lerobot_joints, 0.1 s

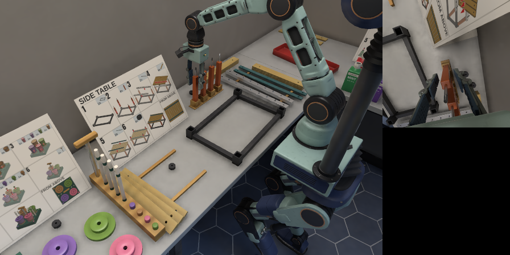R joints 1 31 9 87 -5 63 -81, 566 53 131, 0 0 -100, 100 0 0, 48. Torso joints 277. Base. Camera -172 908 880, 49 -55 -67, -75 -67 0
{"j1.pos": 1.1, "j2.pos": 31.1, "j3.pos": 9.4, "j4.pos": 86.8, "j5.pos": -5.2, "j6.pos": 62.8, "j7.pos": -80.8, "grip.pos": 35, "t1.pos": 276.7, "forward.pos": 0.0, "left.pos": 0.0, "turn_left.pos": 0.0}

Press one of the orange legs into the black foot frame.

{"j1.pos": 1.1, "j2.pos": 31.1, "j3.pos": 9.4, "j4.pos": 86.7, "j5.pos": -5.2, "j6.pos": 62.8, "j7.pos": -80.8, "grip.pos": 6, "t1.pos": 276.7, "forward.pos": 0.0, "left.pos": 0.0, "turn_left.pos": 0.0}
